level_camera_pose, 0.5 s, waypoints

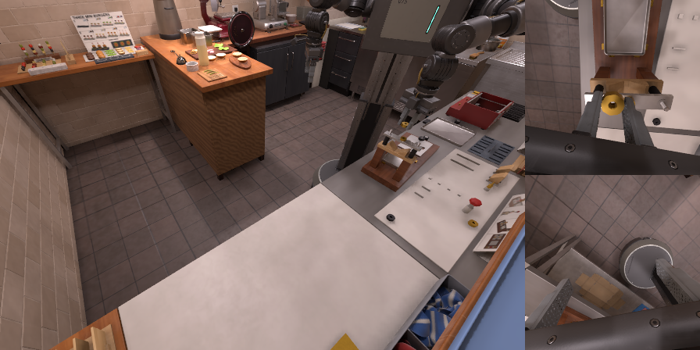R 219 395 1056, 0 100 0, 2 0 100, 110. L 556 460 737, -3 100 2, 46 3 -89, 27. Base. Camera 1580, 0 71 70, 100 0 0
R555599514500600500502500600110 L639615434497600502546503411027 B500500500

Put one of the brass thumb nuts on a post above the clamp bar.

L626617434500600501561500421000
